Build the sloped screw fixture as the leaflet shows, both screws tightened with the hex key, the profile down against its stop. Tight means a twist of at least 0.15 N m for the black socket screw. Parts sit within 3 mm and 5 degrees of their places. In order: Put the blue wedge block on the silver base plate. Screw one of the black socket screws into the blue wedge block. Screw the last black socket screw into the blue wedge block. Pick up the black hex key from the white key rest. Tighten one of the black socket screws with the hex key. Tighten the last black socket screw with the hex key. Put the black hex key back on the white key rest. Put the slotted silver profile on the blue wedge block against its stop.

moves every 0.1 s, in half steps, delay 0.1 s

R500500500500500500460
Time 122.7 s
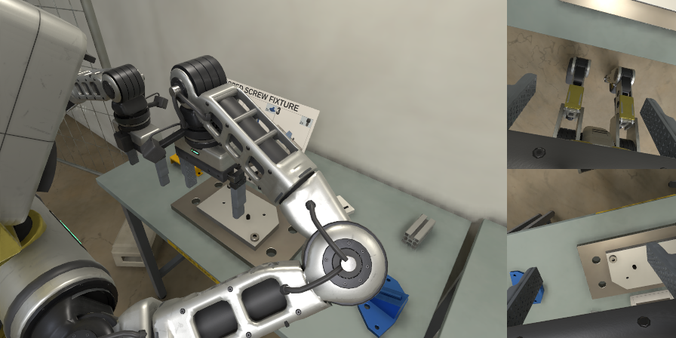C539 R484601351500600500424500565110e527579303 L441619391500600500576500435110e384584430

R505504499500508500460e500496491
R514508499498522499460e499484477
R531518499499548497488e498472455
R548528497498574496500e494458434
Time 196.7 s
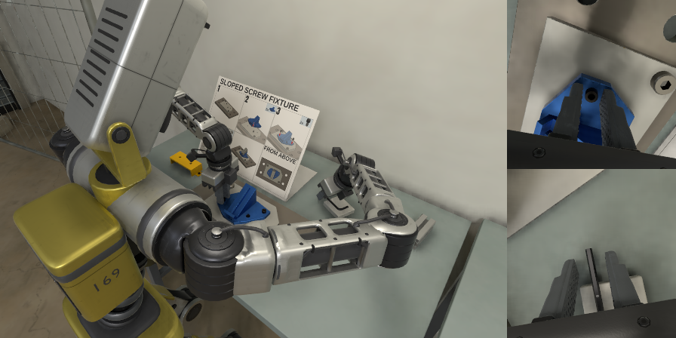C539 R557677431477587545589500546030e559612337 L479667418500600500554500584020e426594464

hold
hold
R500500500500500500470
hold
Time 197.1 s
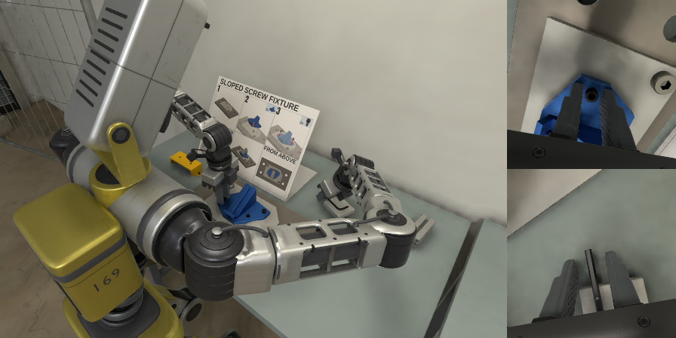C539 R557678431477587545589500545030e559613337 L479667418500600500554500584020e426594464

hold
hold
R500494500
R500486500
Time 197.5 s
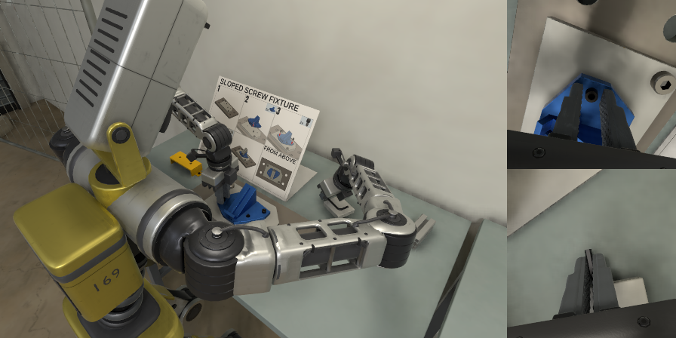C539 R557678431477587544589500545005e559613337 L479667418500600500554500584020e426594464

R500474500
R500460500
R500458500
R500470500
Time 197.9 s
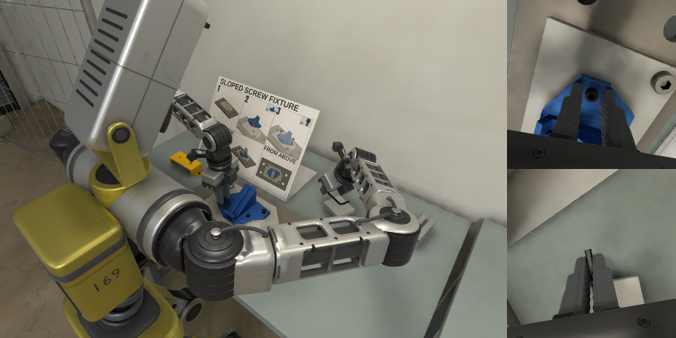C539 R557671431477587545589500545005e560610336 L479667418500600500554500584020e426594464

R500482500
hold
hold
hold
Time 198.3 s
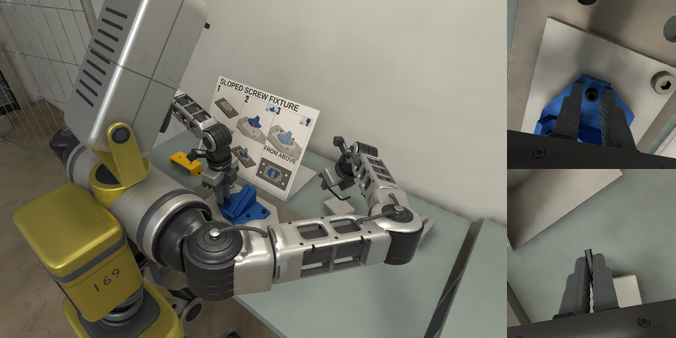C539 R557667431477587545589500545005e560608336 L479667418500600500554500584020e426594464

R497498494496510507500 L500478500500498500500
R494494487489522515500 L503452499499488497500
R486486476480540528500 L521436491496458491500
R479482468472558537500 L543432485491428483500e499462493
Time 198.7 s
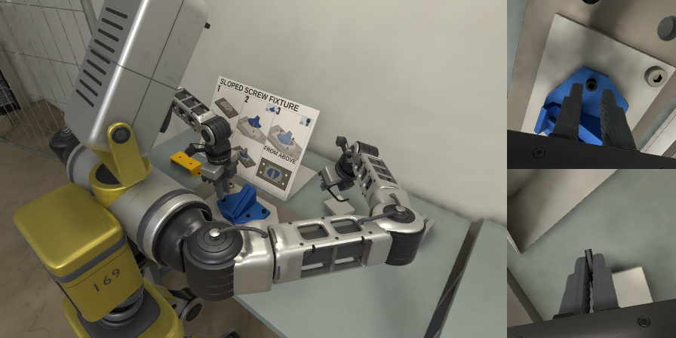C539 R556667429475587542594510534005e560607335 L480661418502600499547500588020e425592464

R477478459465570542500 L568432477487410479500
R474476457459574543500e505472482 L584434470483402477510
R472476456455576543500e502470485 L589438468475400479500
R472476456454578541500e502474485 L591438469469400478500
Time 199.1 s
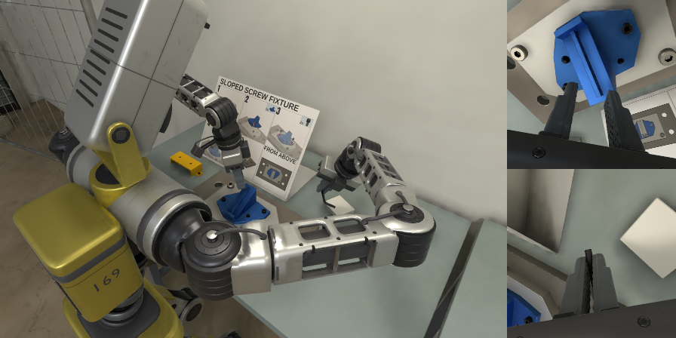C539 R550662420468589533588541475005e561603331 L495646412520598496480508598030e429584462

R474476457453578538500e501474482 L591436469465402480500
R475476456450578536500 L591436469461404480500
R472476456447578532500 L589438468458408481500
R474476457446576529500 L583448471456418484500e535484474
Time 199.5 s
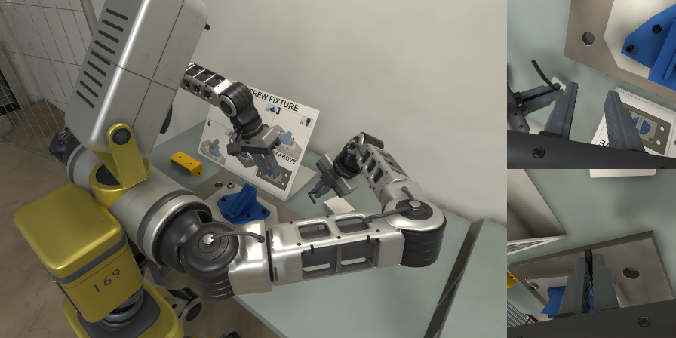C539 R544656410459588522542540418005e562597327 L516632405540591492424538553030e437579456

R475476458448572526500 L562480480469448489500
R477478464451564521500 L537512491487478495500
R483486474462546515500 L515518497497492498500
R491490483476530509500
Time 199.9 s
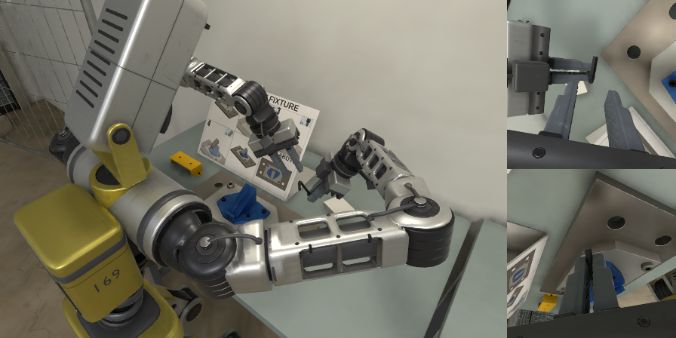C539 R539651402452587512489508401005e561592324 L527629402548587490415550518030e444579452

R496496491489514503500
L500500500
R499500502
hold
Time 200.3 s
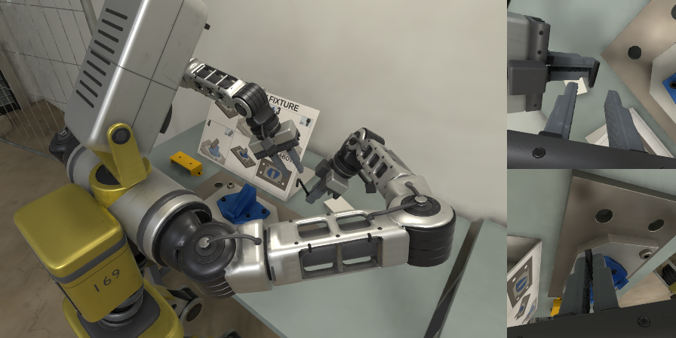C539 R538651400451587510480500402005e561591323 L528629401549587490415550517030e444579452

hold
L503504499
L507512499
L513522498500502500500
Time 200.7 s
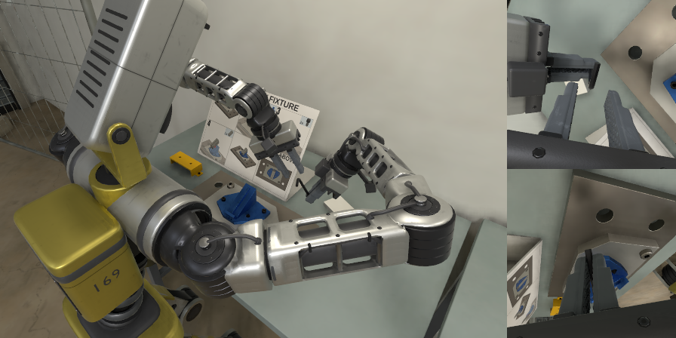C539 R538651400451587510480500402005e561591324 L528630401549587490415550517030e445579452

L516528496
L518532496
L518532496
L514524496
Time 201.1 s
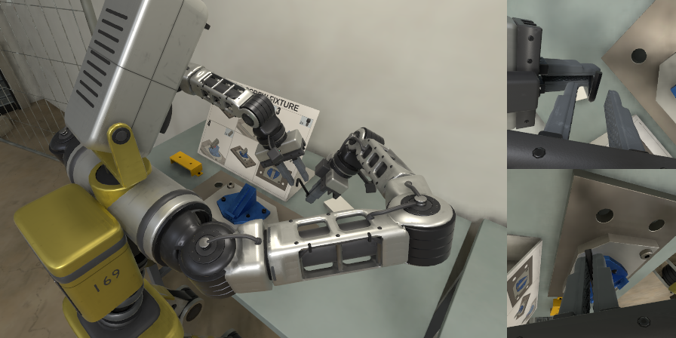C539 R538651400451587510480500402005e561591324 L532636401549587490415550518030e448582451

L508514498
hold
L500502500
L500500500500500500470
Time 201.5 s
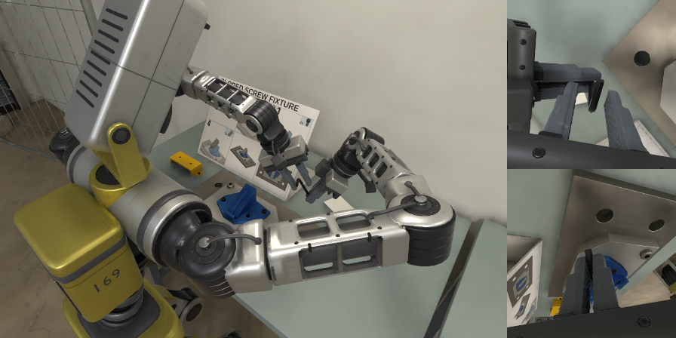C539 R538651400451587510480500402005e561591324 L533639400549587490415550518030e450585450

hold
hold
hold
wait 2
R500500500500500500525
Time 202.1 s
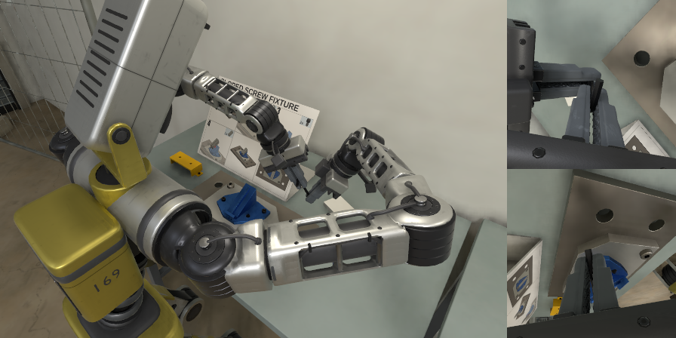C539 R538651400451587510480500402005e561591324 L533639400549587490415550518006e450585450

hold
hold
hold
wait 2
R507488499 L499498502
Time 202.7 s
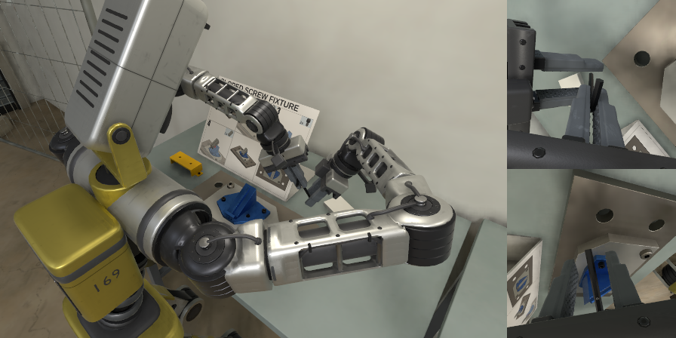C539 R538651400451587510480500402030e561591324 L533639400549587490415550518006e450585450

R515478497 L497494501
R527480497 L493490501500498500500
R535492499 L490488501496492502500
R536516505 L486490504486474508500e493486501
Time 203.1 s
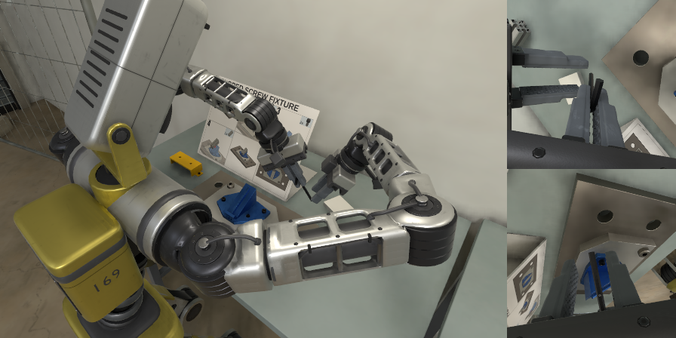C539 R543647400451587510480500402030e561590323 L532637400549587490415550517006e449584450

R531536506 L484494504476454514500
R517530503 L481502505469432519500
L478506506462414522500
R500500500 L476506505462406522500e499490497
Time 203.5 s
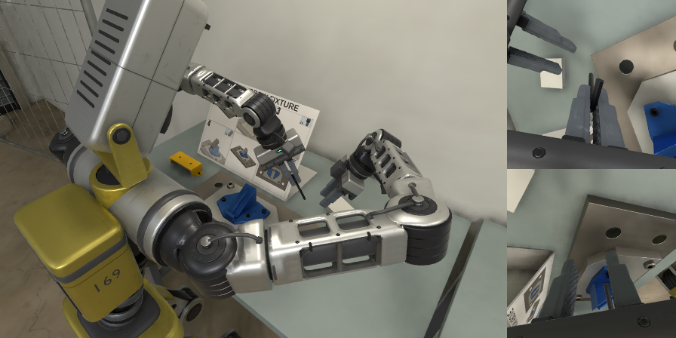C539 R548652401451587510480500402030e561592325 L528637402542590491412538471006e448582450

L476506505464404523500e500486496
L476508505466402524500e501486494
L476508505468402523500e501488494
L476506505472400521500e501488494
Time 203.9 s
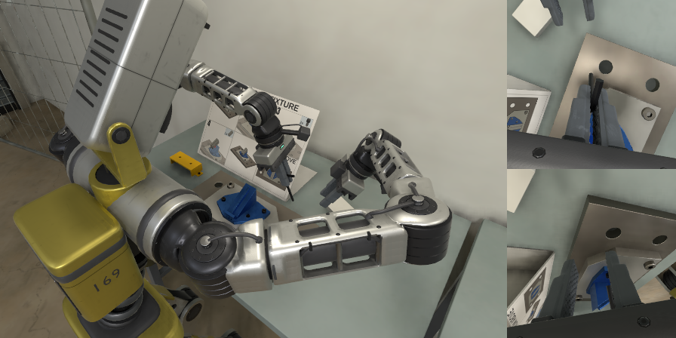C539 R548652401451587510480500402030e561592325 L523638403531595494455509411006e448579449

L475506507475400520500e501486494
L478508506477400519500e500482491
L478508506482398520500
L475506507485396519500
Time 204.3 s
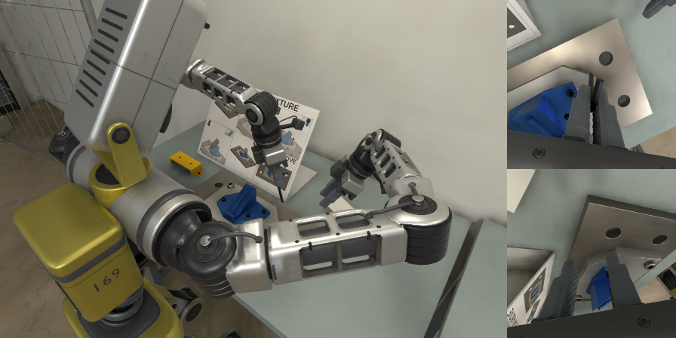C539 R548652401451587510480500402030e561592325 L518640404520598496530490405006e448576448

L476504505487396518500
L476506505490396517500e503478486
L476506505493396517500e502474485
L476508505496398516500e502478485
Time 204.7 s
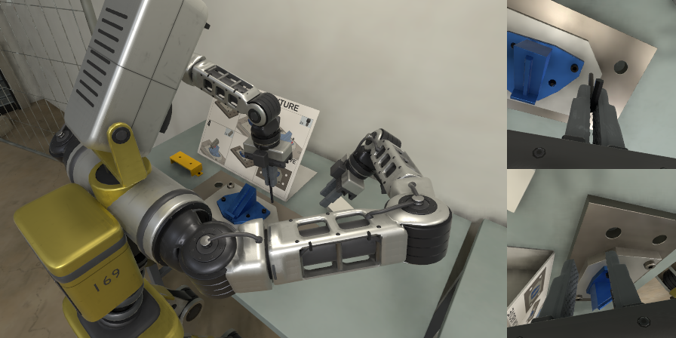C539 R548652401451587510480500402030e561592325 L513641405508600499590492457006e449572445

L478512506497408514500e502482485
L486522504500440509500e505494491
L495532501501474503500
L500524500500492500500
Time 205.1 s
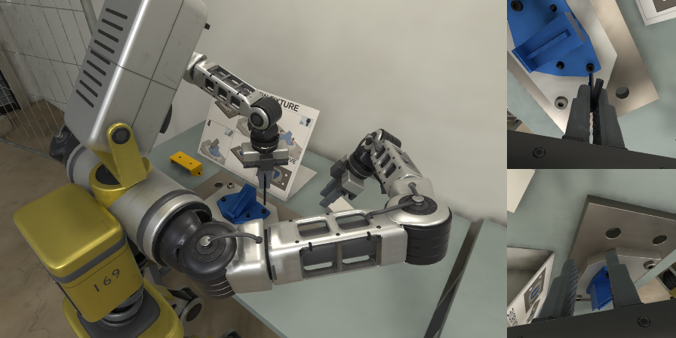C539 R548652401451587510480500402030e561592325 L509645406500600500599500512006e450569443

L500508500
hold
hold
L500504500
L499510502
